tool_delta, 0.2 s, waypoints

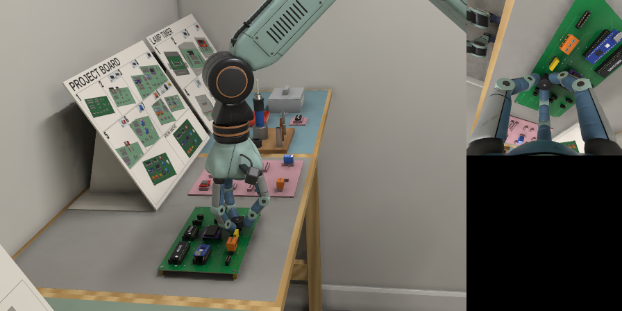R -29 466 913, -1 100 -1, -98 -1 18, 17, tips 0 -16 146, 15 9 147, -14 8 146. Camera 1354, -3 36 93, 100 8 0

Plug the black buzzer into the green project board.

R500499508500500501485t500512494i484490491m516492491
